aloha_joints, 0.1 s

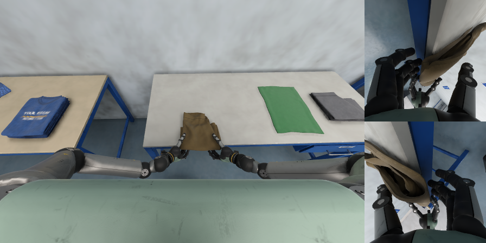R joints 41 62 -117 104 29 -8 -98, 396 -201 793, 57 54 -62, -73 -1 -68, 84, tips 0 -89 138, 23 29 147, 0 13 147, -23 20 146. L joints 34 36 -109 103 31 -32 -105, 399 -15 797, 58 -54 -61, 72 1 69, 84, tips 0 88 138, 23 -30 147, 0 -14 146, -23 -20 147. Torso joints 852. Base. Head 0 58. Camera 123 -1 1564, 53 0 -85, 0 -100 0
[0.595, 0.623, -1.896, 1.791, 0.535, -0.559, -1.832, 0.67, 0.000, 0.088, 0.138, 0.023, -0.030, 0.147, 0.000, -0.014, 0.146, -0.023, -0.020, 0.147, 0.711, 1.080, -2.037, 1.818, 0.503, -0.137, -1.717, 0.66, 0.000, -0.089, 0.138, 0.023, 0.029, 0.147, 0.000, 0.013, 0.147, -0.023, 0.020, 0.146, 0.852, 0.000, 0.000, 0.000, 0.001, 1.012]

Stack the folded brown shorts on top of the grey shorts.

[0.625, 0.641, -1.869, 1.818, 0.428, -0.585, -1.747, 0.66, 0.000, 0.087, 0.138, 0.023, -0.029, 0.147, 0.000, -0.013, 0.147, -0.023, -0.019, 0.147, 0.755, 1.100, -2.028, 1.845, 0.411, -0.151, -1.661, 0.66, 0.000, -0.088, 0.138, 0.023, 0.029, 0.147, 0.000, 0.013, 0.147, -0.023, 0.020, 0.146, 0.852, 0.000, 0.000, 0.000, 0.000, 1.012]
